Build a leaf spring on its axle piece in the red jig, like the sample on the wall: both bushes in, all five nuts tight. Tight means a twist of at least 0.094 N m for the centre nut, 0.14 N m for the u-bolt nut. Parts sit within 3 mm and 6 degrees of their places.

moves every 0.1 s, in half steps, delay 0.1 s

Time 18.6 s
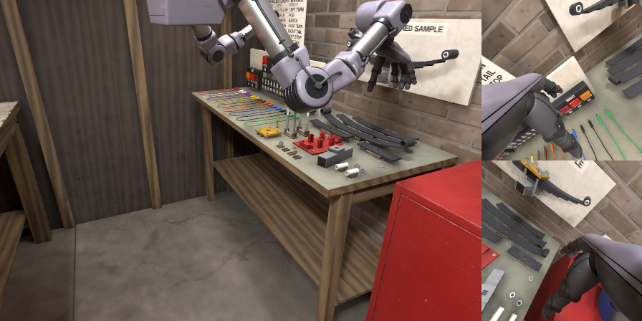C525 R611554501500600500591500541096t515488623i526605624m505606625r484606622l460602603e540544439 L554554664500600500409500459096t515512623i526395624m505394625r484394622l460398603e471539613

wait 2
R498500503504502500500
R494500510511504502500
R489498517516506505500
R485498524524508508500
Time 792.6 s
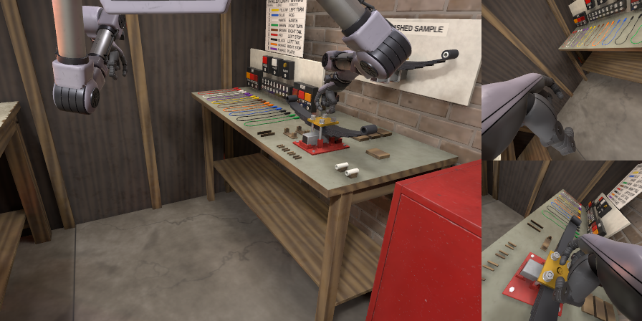C525 R580590550501600501466500594012t515528608i523565610m505543574r489540566l473538559e584525448 L389555554500600500500500400038t515490615i524418617m505457574r489460566l473462559e394551463

R496512500
hold
R500502500500500500500
hold
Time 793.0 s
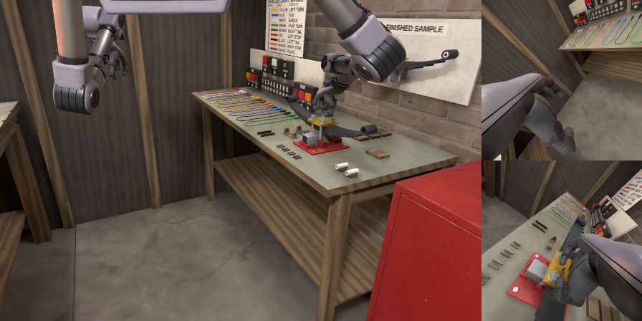C525 R579592550500600500464500593012t515528608i523565610m505543574r489540566l473538559e582527449 L389555554500600500500500400038t515490615i524418617m505457574r489460566l473462559e394551463

R500500500
hold
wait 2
R500502500500478500500
R500506500500456500500
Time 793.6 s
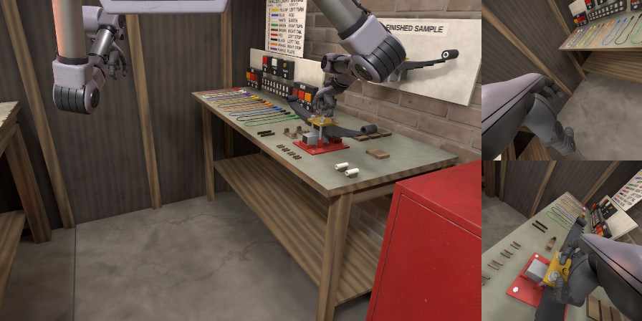C525 R579592550500600500463500593012t515528608i523565610m505543574r489540566l473538559e582527449 L389555554500600500500500400038t515490615i524418617m505457574r489460566l473462559e394551463

R501506503500442500500
R501508503500442500500
R501514503500460500500
R502520501500480500500t500501500i500498500
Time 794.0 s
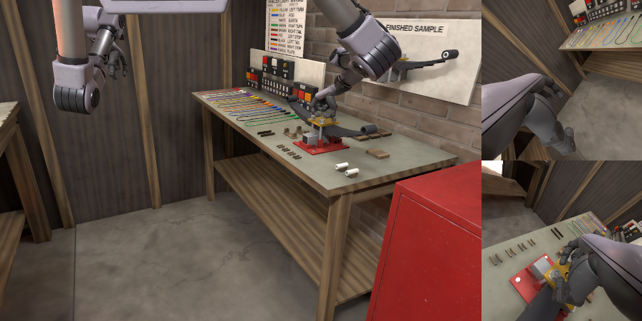C525 R579594550500600500431500572012t515528608i523565610m505543574r489540566l473538559e582526457 L389555555500600500500500400038t515490615i524418617m505457574r489460566l473462559e394551463

R501516498t500504500i499495500
R500506500
Rt500504500i499495500
Ri499495500
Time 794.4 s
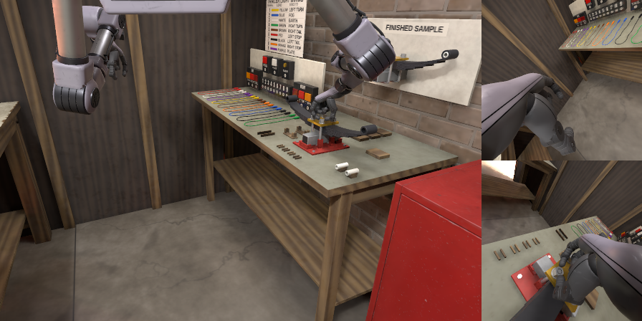C525 R579597550500600500427500568006t515531608i522560610m505543574r489540566l473538559e581528460 L389555554500600500500500400038t515490615i524418617m505457574r489460566l473462559e394551463

Rt500502500i499495500
Rt500498500i500499500
Rt501502498i500496497m500500499r500500499
Rm500500498r500500498l500500499
Rt500505499i499494498m500500497l500500498
Rt500505499i499494498r500500498
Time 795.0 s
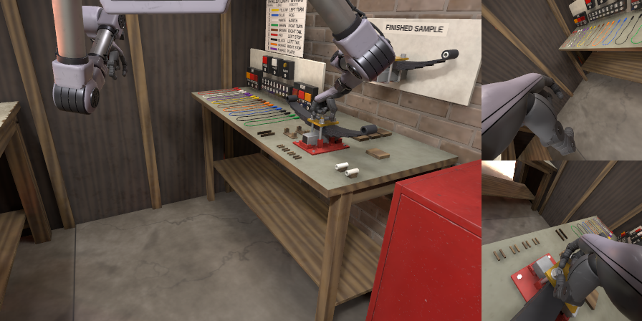C525 R579597551500600500427500568004t516532608i522558609m505543572r489540564l473538558e580528460 L389555555500600500500500400038t515490615i524418617m505457574r489460566l473462559e394551463

Rm500500498r500500498l500500498
Rt501506497i500493496m500500498
Rt501507497i500492496r500500498
Rl500500499
Rt501508496i499491495m500500499r500501499
hold
Rt501510496i499490494m500501498r500501499l500501499
hold
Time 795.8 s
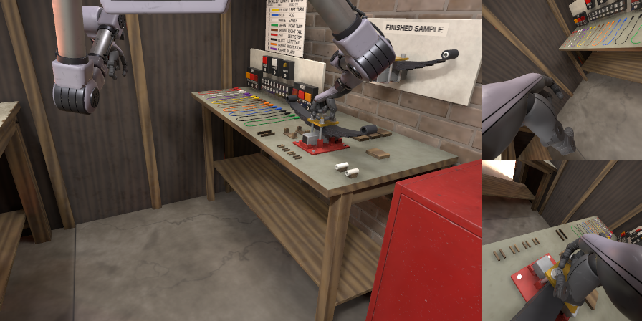C525 R579597550500600500427500568004t516532608i522558610m505544568r488541561l473538555e581528460 L389555555500600500500500400038t515490615i524418617m505457574r489460566l473462559e394551463

Rt501511495i499488493r500500499
R501502498500502500500
R503502499500512500500t502512495i499487493m500500499r500500499l500500499
R503502499500524500500
R503502499500532500500t502513494i499486492m500500499r500500499
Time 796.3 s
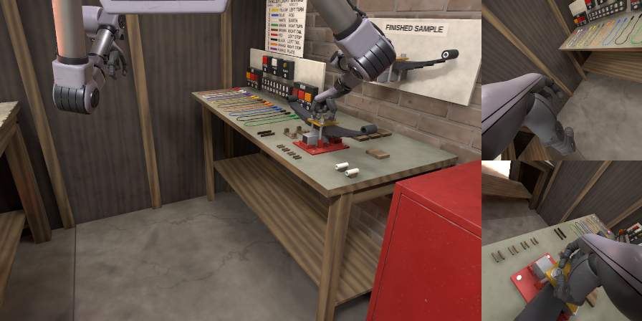C525 R579597550500600500433500574004t514532608i522558610m505544567r488541560l473539554e581528458 L389555554500600500500500400038t515490615i524418617m505457574r489460566l473462559e394551463

R503504499500534500500t503514493i499486491m500500499r500500499l500500499
R503504499500536500500
R504504500500536500500t505515493i499484490m500500499r500501499
R504504498500536500500t506516492m500500499r500501499l500501499
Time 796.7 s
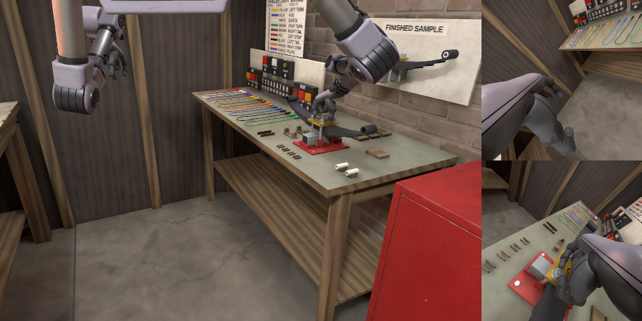C525 R579597550500600500451500587004t513532608i522558610m505544566r488541559l473539553e580528454 L389555555500600500500500400038t515490615i524418617m505457574r489460566l473462559e394551463

R504504498501534498500t506517492i499483489
R502504497500534500500
R500504496500536500500t506518490i498482488m500500499r500500499l500500499
R500504496500536500500
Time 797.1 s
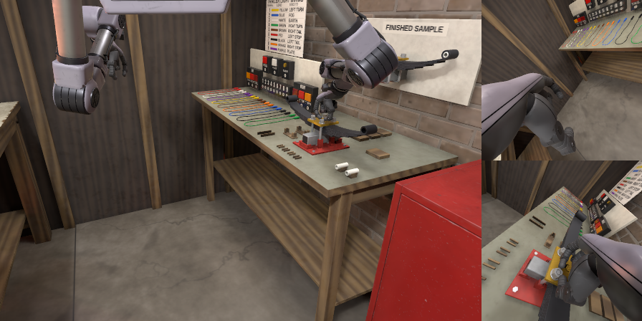C525 R580596550500600500476500597004t512533608i522558610m505544565r488542558l472540552e577531448 L389555555500600500500500400038t515490615i524418617m505457574r489460566l473462559e394551463

R498504496500536500500t507519490i498481487m500501498r500500499
R499504494500534500500
R498504496500534500500t508520489i498481486r500501499
R498504496500534500500
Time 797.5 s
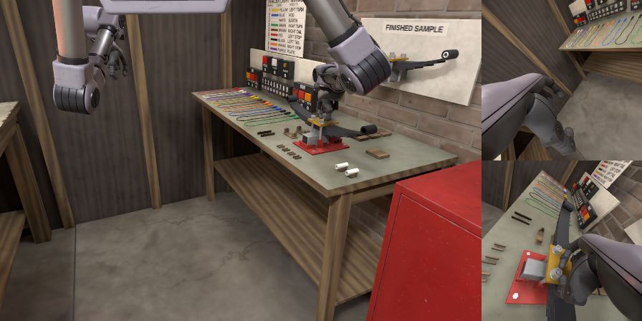C525 R581597550501600500500500600001t512535608i522556610m505545563r488543557l472540552e572535446 L389555555500600500500500400038t515490615i524418617m505457574r489460566l473462559e394551463

R493504496500536500500
R492506495500536500500
R492506495500534500500t507516491i499483488m500500499r500500499l500501499
R492504495499534502500
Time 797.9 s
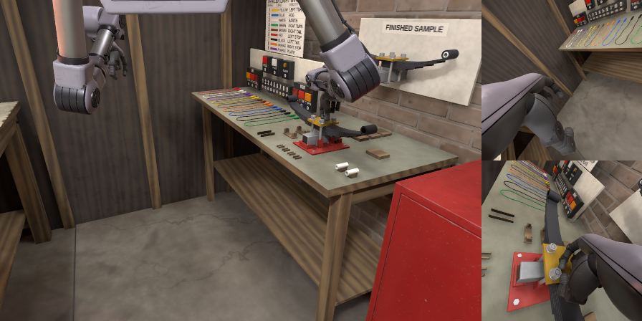C525 R581597550501600500525500597000t510537607i522555609m505545563r488543556l472540551e566539445 L389555555500600500500500400038t515490615i524418617m505457574r489460566l473462559e394551463

R492504495499534502500
R492504495500536500500
R492504495500536500500
R491504492500534500500t505510495i499481488
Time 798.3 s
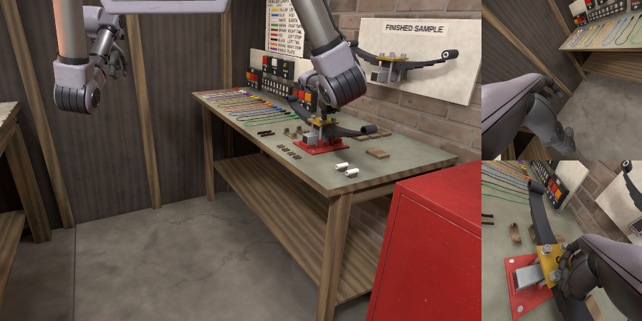C525 R580597550501600500547500588000t514545604i522554608m505545562r488543555l472540551e560543447 L389555555500600500500500400038t515490615i524418617m505457574r489460566l473462559e394551463

R494502491500534500500
R500500500500492500500i499484491
Rt505512494i499485490
hold
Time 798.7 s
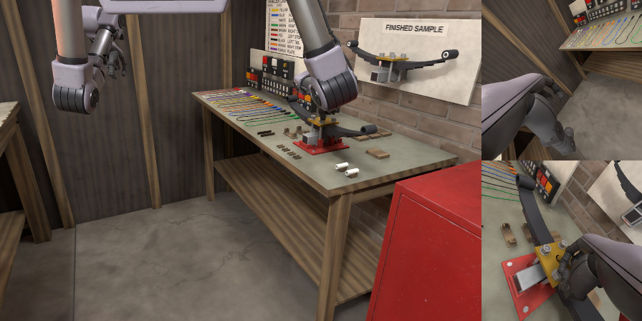C525 R581597550501600500550500587000t512545604i521546606m505545562r488543555l472540551e559543447 L389555554500600500500500400038t515490615i524418617m505457574r489460566l473462559e394551463

Rt506513494i499487490
Rt505508498i499493495m500500501r500499501l500500501
Rt504502501i500498500m500499502r500499502l500499501
Rt503498502i500502500m500499504r500499503l500499502
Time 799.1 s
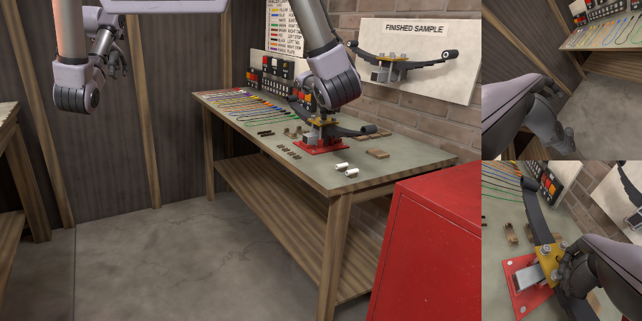C525 R580597550501600500550500587000t512546604i521545607m505545563r488542556l472540551e559543447 L389555554500600500500500400038t515490615i524418617m505457574r489460566l473462559e394551463

Rt502491503i501511502m500500506r500499505l500499504
Rt502484503i502517502m500501507r500500506l500500505
Rt502484504i501517502m500500506r500499506l500499505
Rt502486504i501513502m500499505r500499505l500499504
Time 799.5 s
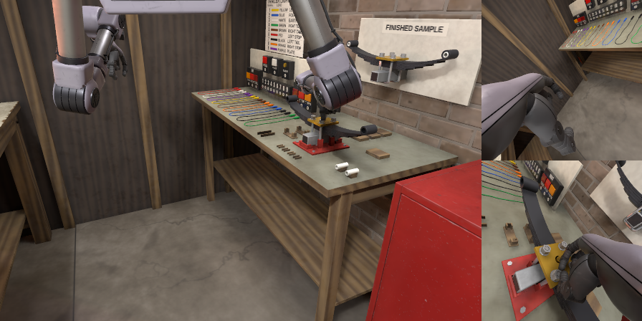C525 R580596550501600500550500587003t514535607i522560609m505545571r488542563l473539556e559543447 L389555555500600500500500400038t515490615i524418617m505457574r489460566l473462559e394551463

Rt502490503i500505501l500498503
Rt502491502m500499502r500499502
Rt502492502
hold
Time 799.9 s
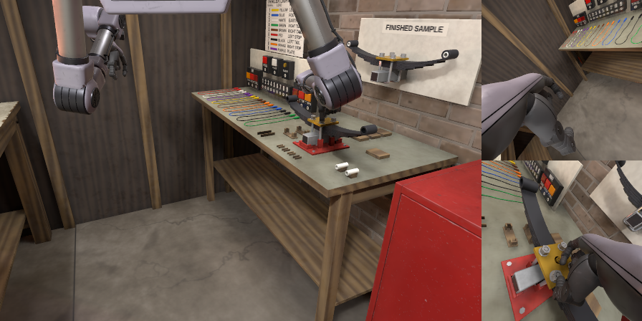C525 R581596550501600500550500587011t515528607i523565610m505543574r489540566l473538559e559543447 L389555555500600500500500400038t515490615i524418617m505457574r489460566l473462559e394551463

hold
hold
R497506498500472500500
R496506500500444500500t500497502
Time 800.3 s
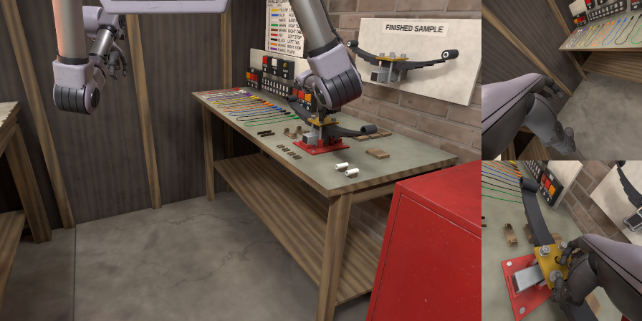C525 R580596550500600500544500590014t517526608i523565610m505543574r489540566l473537559e561542447 L389555555500600500500500400038t515490615i524418617m505457574r489460566l473462559e394551463

R498506499500424500500t499498502
R499506497500418500500
R499498502502414501500t499502500
R498496503501418503500t499503499
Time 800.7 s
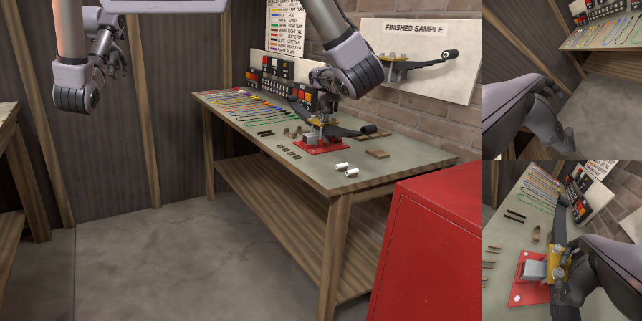C525 R580597550501600500489500599015t516524609i523565610m505543574r489540566l473537559e574534447 L389555554500600500500500400038t515490615i524418617m505457574r489460566l473462559e394551463

R497498505501428503500t500503499
R498498503501440503500t500502499
R497498501501464503500
Rt500501500
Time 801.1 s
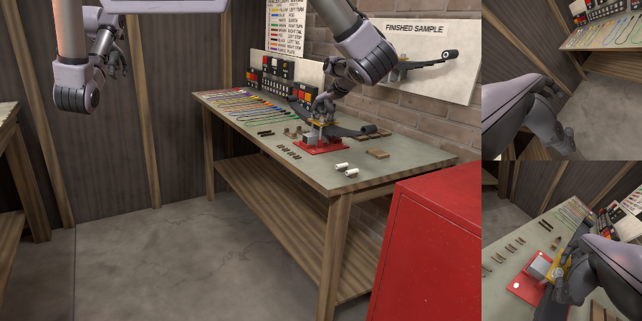C525 R579597551500600500452500588012t516527608i523565610m505543574r489540566l473537559e579529452 L389555555500600500500500400038t515490615i524418617m505457574r489460566l473462559e394551463

R499500502500498500500
hold
hold
hold
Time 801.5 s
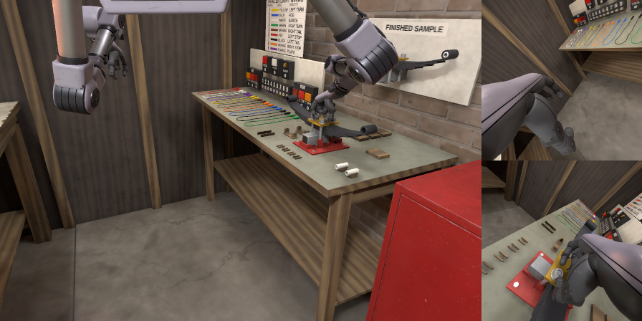C525 R579597551500600500450500587012t516528609i523565610m505543574r489540566l473537559e580529454 L389555554500600500500500400038t515490615i524418617m505457574r489460566l473462559e394551463

hold
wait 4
R497502501500480500500
R497502498500462500500
R498500499500460500500
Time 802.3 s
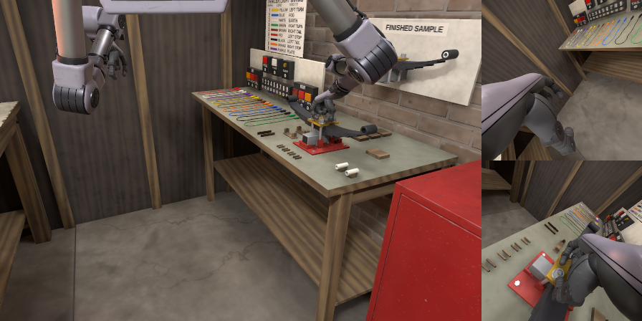C525 R579597551500600500439500579012t516528609i523565610m505543574r489540566l473537559e580529456 L389555554500600500500500400038t515490615i524418617m505457574r489460566l473462559e394551463

R498500499498468499500t500499500i500498500
R498500499498480499500i500495500
R498500499500492500500i500495500
Ri500495500
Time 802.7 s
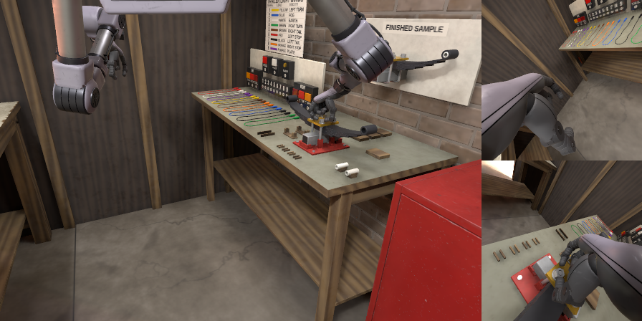C525 R578597550501600500427500568011t516527609i522561610m505543574r489540566l473537559e580529460 L389555555500600500500500400038t515490615i524418617m505457574r489460566l473462559e394551463

R500500500i500495500
Ri500495500
Ri500495500
Rt500502499i500499499
Rt501507498i500495497m500500499r500500499l500500499
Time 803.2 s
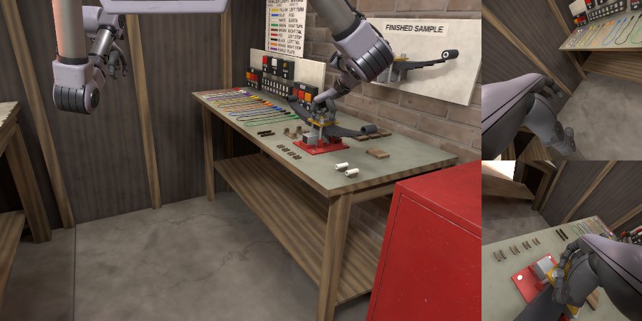C525 R578597551500600500427500569008t516527608i522556610m505543574r489540566l473537559e580529460 L389555555500600500500500400038t515490615i524418617m505457574r489460566l473462559e394551463

Rt501513495i499489492m500500497r500500497l500500498
Rt502515494i499487491l500500497
Rm500500497r500500497
Rt502516494i499485491m500500497r500500497l500500498
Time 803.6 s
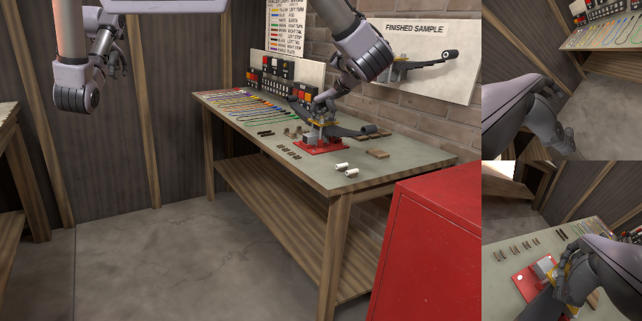C525 R578597550500600500427500569005t516530608i522556610m505543571r489540563l473537557e580529460 L389555554500600500500500400038t515490615i524418617m505457574r489460566l473462559e394551463

Ri499484490m500500497l500500498
Rt502516493m500500497r500500497l500500498
R500502500500502500500t502519491i498481487m500500497r500500497l500500498
R500502500500514500500t503521490i499480485m500500497l500501498
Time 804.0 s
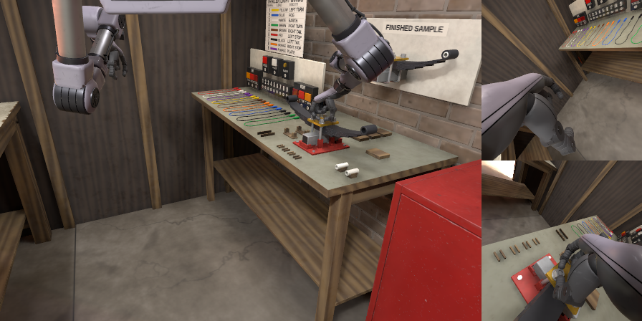C525 R578597550500600500428500569005t515530608i522556610m505543567r489540560l473537554e580529459 L389555554500600500500500400038t515490615i524418617m505457574r489460566l473462559e394551463

R502500501500526500500m500500497r500501497l500501498
R503500499500532500500m500500497l500501498
R503500499500534500500
R503502499500534500500m500501498r500501499l500501499
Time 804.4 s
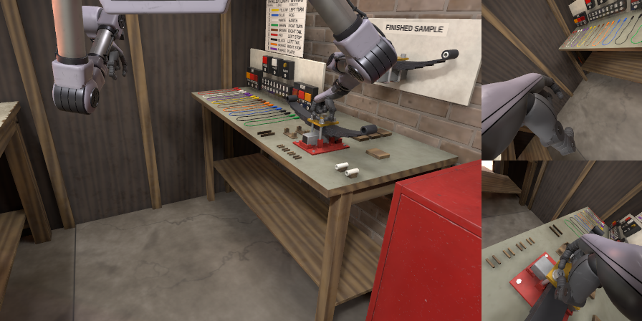C525 R578597550500600500443500582005t512530608i522556610m505543564r488541557l473539552e580529455 L389555554500600500500500400038t515490615i524418617m505457574r489460566l473462559e394551463

R504502500500534500500
R504502500501536498500
R504502500501534498500t509520489m500501500r500501499l500501499
R506502502500526500500
